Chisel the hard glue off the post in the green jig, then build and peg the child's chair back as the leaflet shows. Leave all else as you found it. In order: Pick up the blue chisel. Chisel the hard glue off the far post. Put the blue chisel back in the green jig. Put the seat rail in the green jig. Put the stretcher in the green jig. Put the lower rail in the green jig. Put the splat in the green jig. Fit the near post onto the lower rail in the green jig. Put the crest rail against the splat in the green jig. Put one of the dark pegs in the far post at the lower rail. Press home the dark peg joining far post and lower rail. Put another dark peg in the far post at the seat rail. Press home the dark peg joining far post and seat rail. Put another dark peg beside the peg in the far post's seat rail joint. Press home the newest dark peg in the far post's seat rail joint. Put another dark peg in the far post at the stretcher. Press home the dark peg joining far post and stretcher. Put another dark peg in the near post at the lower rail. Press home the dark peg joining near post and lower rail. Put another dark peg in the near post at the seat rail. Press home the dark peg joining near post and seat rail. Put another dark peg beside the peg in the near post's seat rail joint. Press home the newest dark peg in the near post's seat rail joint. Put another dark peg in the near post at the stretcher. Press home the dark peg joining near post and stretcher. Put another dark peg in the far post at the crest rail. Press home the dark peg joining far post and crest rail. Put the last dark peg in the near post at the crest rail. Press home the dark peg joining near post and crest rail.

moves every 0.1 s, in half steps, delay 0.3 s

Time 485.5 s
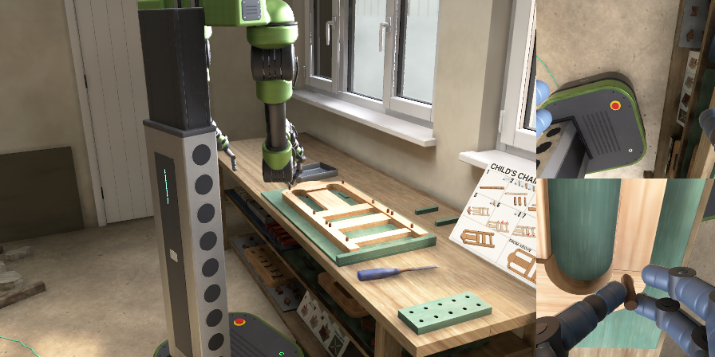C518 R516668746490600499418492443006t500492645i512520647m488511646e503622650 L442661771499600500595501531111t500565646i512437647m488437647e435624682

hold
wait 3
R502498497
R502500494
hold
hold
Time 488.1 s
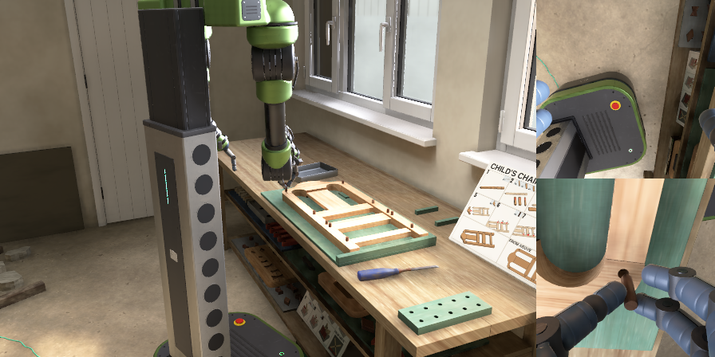C518 R513671748491600499419492441006t500492645i512520647m488511646e503621652 L442661771499600500595501531111t500565646i512437647m488437647e435624682

R499508497
R499508497
R499508497
R500508500
R500506500
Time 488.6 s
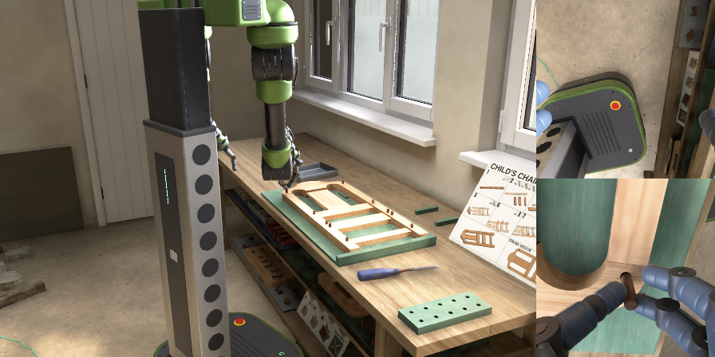C518 R514672748491600498419492441006t500492645i512520647m488511646e503621653 L442661771499600500595501531111t500565646i512437647m488437647e435624682

hold
hold
hold
R499500497
R499502497
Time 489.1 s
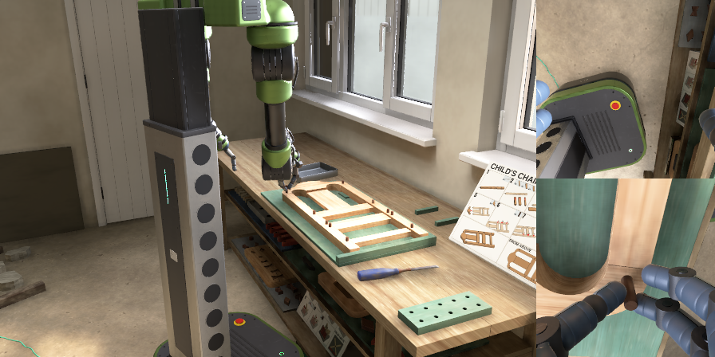C518 R514674748491600498419492441006t500492645i512520647m488511646e503621653 L442661771499600500595501531111t500565646i512437647m488437647e435624682

R498506499
R498510499
R498510499
R499510497
R499508497
R499508497
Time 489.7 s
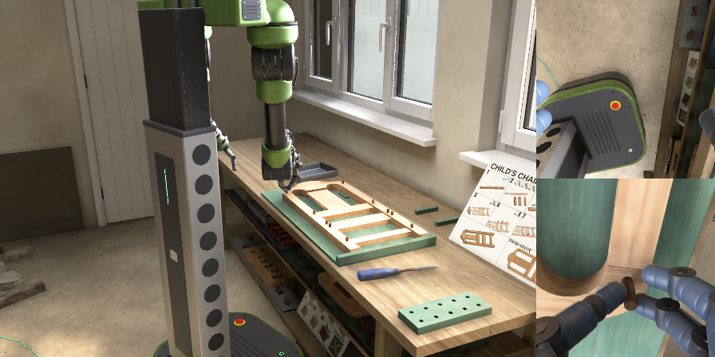C518 R514675749491600498419492442006t500492645i512520647m488511646e503621653 L442661771499600500595501531111t500565646i512437647m488437647e435624682

hold
hold
hold
Rt500499501m500495499
Rt500499500m500498499
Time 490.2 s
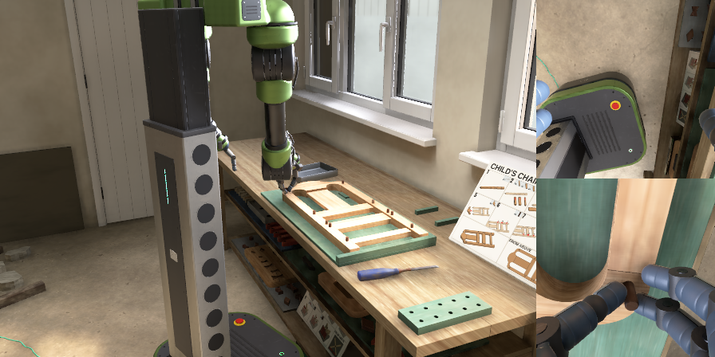C518 R514677748491600498419492442006t500492645i512520647m488511646e503621653 L442661771499600500595501531111t500565646i512437647m488437647e435624682

Ri500501500m500501500
Rt500499499i500503500m500502500
R501496498t500498500i500504500m500504500
R501490498t500496500i500505500m500504500
R499484497t500490500i500504500m500507500
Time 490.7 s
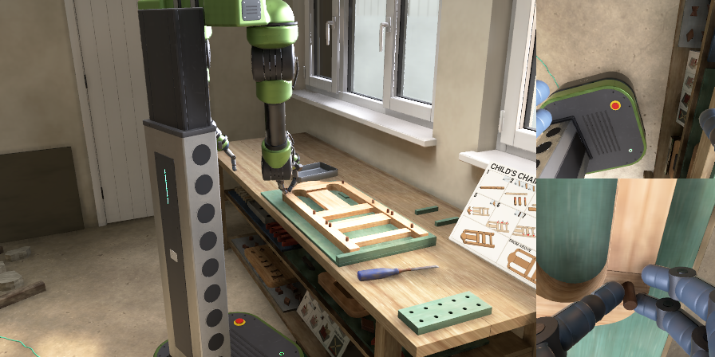C518 R514677748491600498419492442009t500490645i512521647m488512647e503621653 L442661771499600500595501531111t500565646i512437647m488437647e435624682

R498478496i500501500
R493478496499500497500t500493500i500497500
R489478495501500496500i500495500
R483482493502500494500i500495500
R478486490501500491500
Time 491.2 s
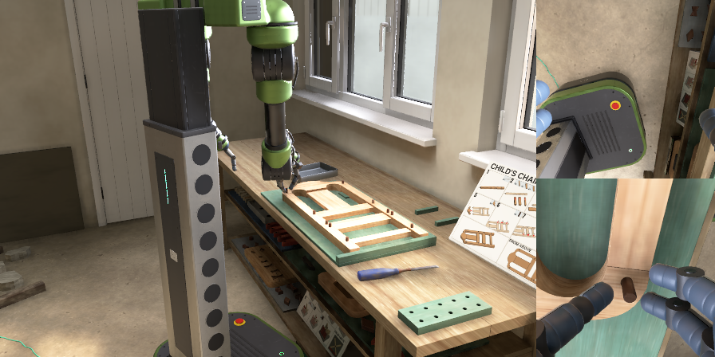C518 R514674748491600498419492442024t500481645i512525647m488519647e503621653 L442661771499600500595501531111t500565646i512437647m488437647e435624682

R474490488502500489500
R477492487502500489500
R480494490503500492500
R488498492
R493500496499500497500
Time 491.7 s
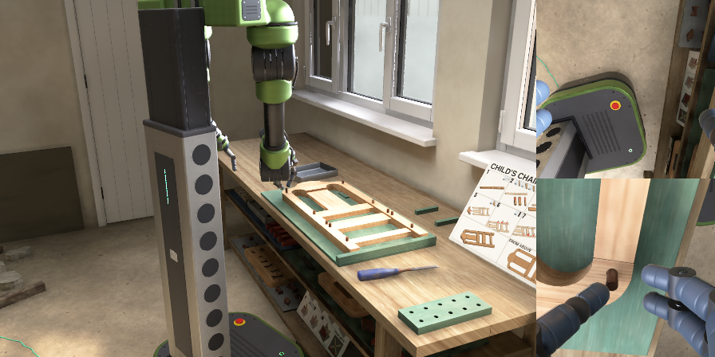C518 R510671747497600499419497441023t500479645i512520647m488520647e501621651 L442661771499600500595501531111t500565646i512437647m488437647e435624682

hold
hold
hold
R501500496
R503502492
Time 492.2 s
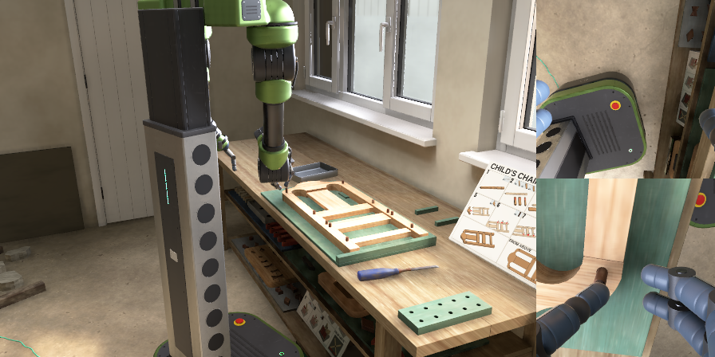C518 R508671746500600499419500442023t500479645i512520647m488520647e500622650 L442661771499600500595501531111t500565646i512437647m488437647e435624682

R503504492
R502506494
R499508497
R499510497
R499512497t500499501
R499514497
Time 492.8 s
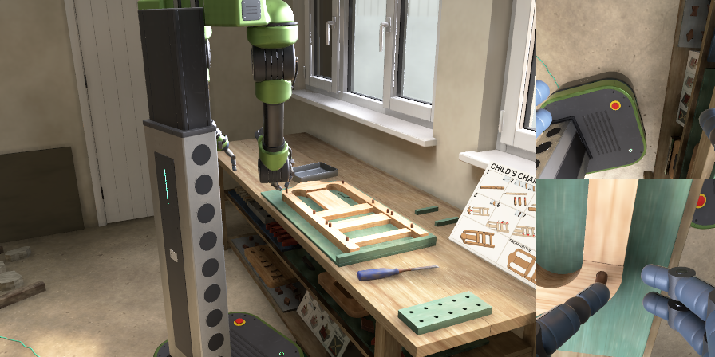C518 R508672746500600499419500441023t500479645i512520647m488520647e500622650 L442661771499600500595501531111t500565646i512437647m488437647e435624682

R501518496
R501522496t500498501
R499524494t500497502
R499524494
R500520493t500496502
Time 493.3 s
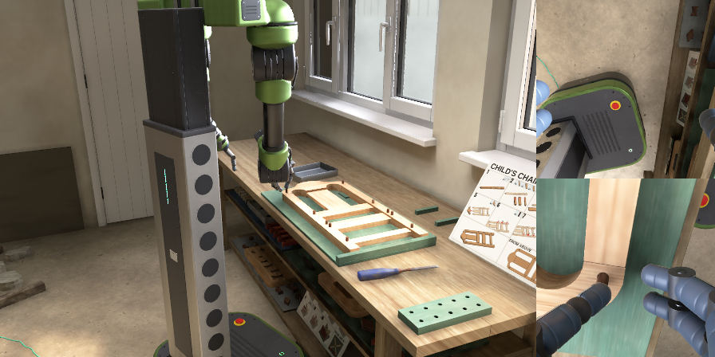C518 R509673746501600500419501442022t500481645i512520647m488520647e500622650 L442661771499600500595501531111t500565646i512437647m488437647e435624682

R500522493t500495502
hold
Rt500494503
Rt500493503
hold
Rt500492503
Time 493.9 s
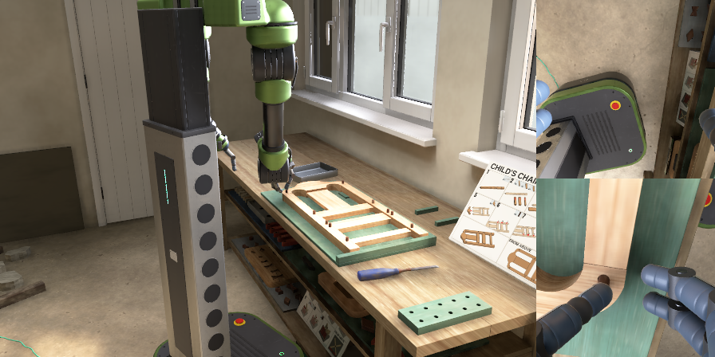C518 R509674746501600501419502442021t500482644i512520647m488520647e500622649 L442661771499600500595501531111t500565646i512437647m488437647e435624682

hold
R498514492t500491504
R498500492
R498480489
R495460485
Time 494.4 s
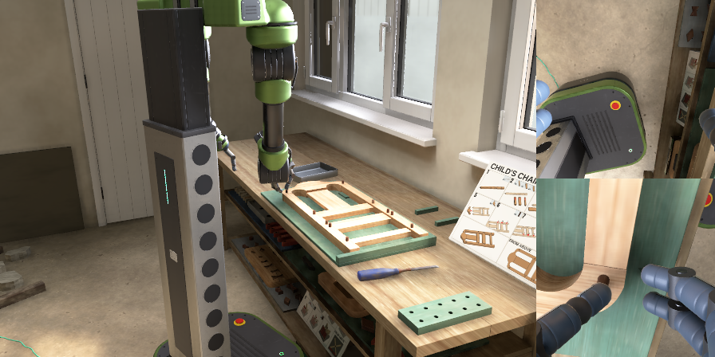C518 R509674746501600501419502442022t500481644i512520647m488520647e500622649 L442661771499600500595501531111t500565646i512437647m488437647e435624682

R489440473t500497501
R477428459t500504498
R475438458t500506498
R482462469t500505498
R493484486
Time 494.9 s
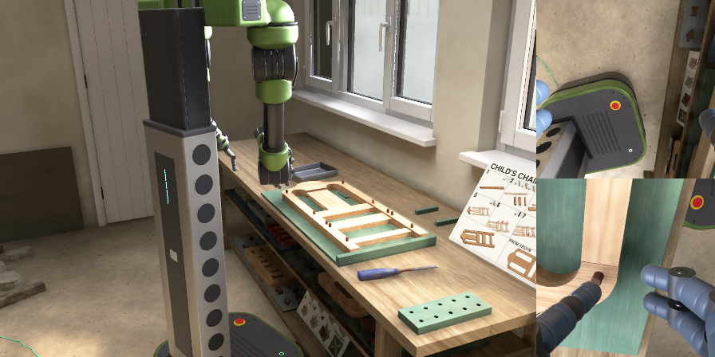C518 R507667743500600499419500442030t500473648i512520647m488520647e500623648 L442661772499600500595501531111t500565646i512437647m488437647e435624682

Rt500501499
hold
hold
R488484475500496500500t500496500i500504500m500504500
R475468450500494500500t500488500i500512500m500512500
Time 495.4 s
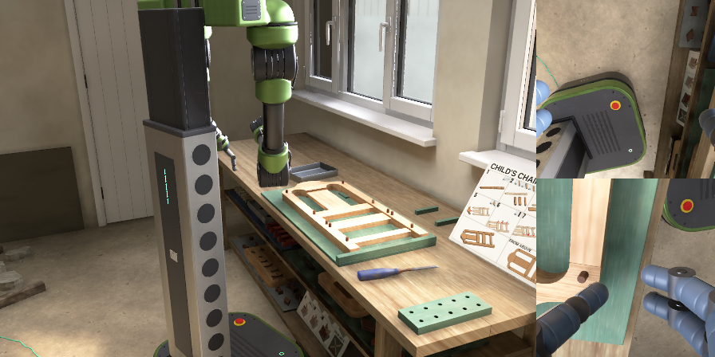C518 R505661738500600499419500441024t500479646i512520647m488520647e499623644 L442661771499600500595501531111t500565646i512437647m488437647e435624682

R467456430500490500500t500480500i500520500m500520500
R465454425500488500500t500475500i500525500m500525500
R465456422500486500500t500478500i500523500m500523500
R464456424500484500500
R465458429500484500500m500508499
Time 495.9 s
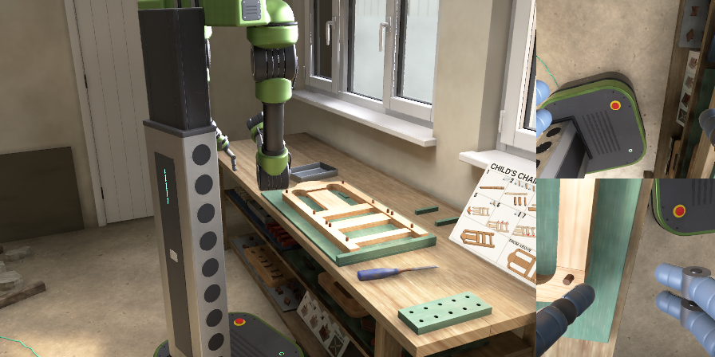C518 R501656731500600499421500438052t500464646i512533647m488533647e499625640 L442661771499600500595501531111t500565646i512437647m488437647e435624682

R468462436500486500500
R473468446499490502500
R478476457499492502500t500499500
R487486472
hold
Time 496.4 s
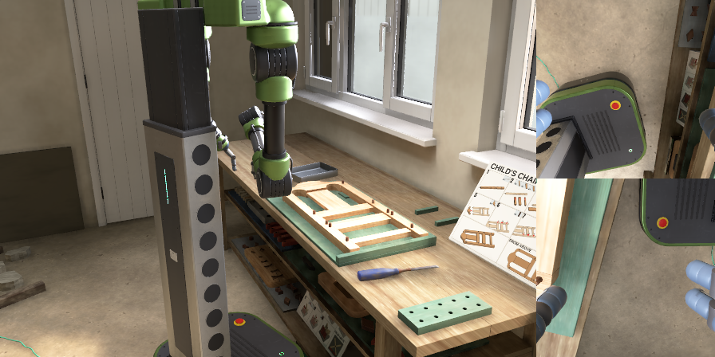C518 R494647716500600500428500430088t500447646i512552647m488553647e500626628 L442661771499600500595501531111t500565646i512437647m488437647e435624682

hold
R499498497
hold
hold
hold
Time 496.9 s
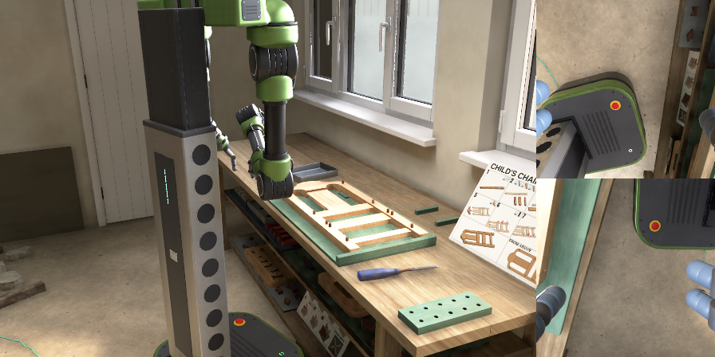C518 R492645712500600500430500428089t500446646i512552647m488553646e501627625 L442661771499600500595501531111t500565646i512437647m488437647e435624682

hold
hold
hold
hold
hold
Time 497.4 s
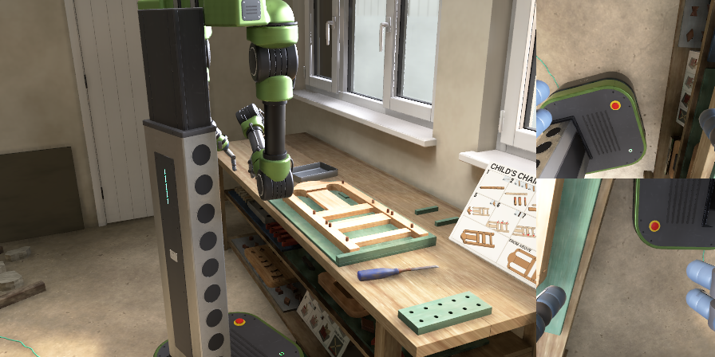C518 R492645712500600500430500428089t500446646i512552647m488553646e501627625 L442661771499600500595501531111t500565646i512437647m488437647e435624682

done
